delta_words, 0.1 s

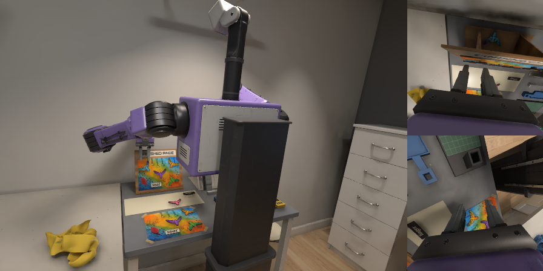R 54 442 882, 17 90 -40, 21 -43 -88, 46. L -299 376 1049, 2 100 -6, 94 0 35, 30. Base. Camera 560, 2 21 98, 100 -8 0

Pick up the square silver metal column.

R right 43 up 1 away 78 tipaway 17 ccw 11 tipright 14 L right 0
